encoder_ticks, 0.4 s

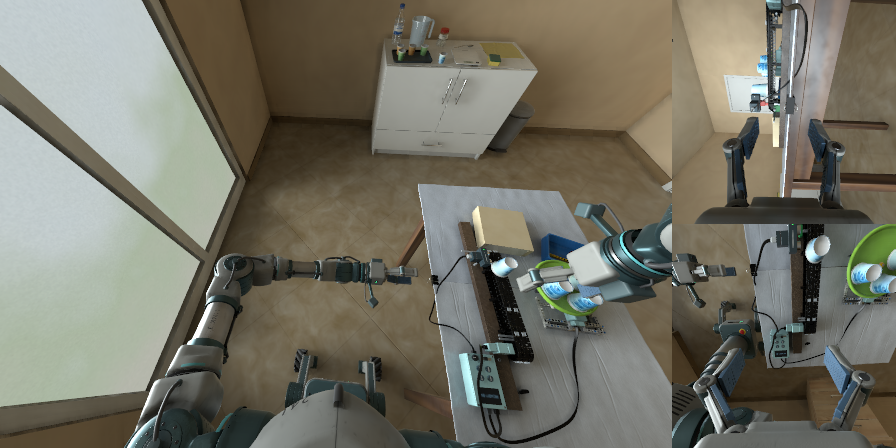R joints 165 72 -113 113 -58 115 -136, 362 -376 294, 0 0 -100, 0 -100 0, 96. L joints 82 16 -104 88 40 22 -63, 471 -207 8, 1 -100 0, 0 0 -100, 63. Torso joints 181. Base. Head 6 57. Camera 200 3 714, 53 6 -84, 10 -100 0
3923,2869,757,3336,1385,3360,506,96,2981,2226,862,3053,2506,2301,1331,63,181,0,0,2048,2112,2700

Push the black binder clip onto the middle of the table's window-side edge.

3923,2870,757,3335,1384,3361,504,96,3055,2335,844,3173,2524,2302,1353,79,181,0,0,2048,2112,2700
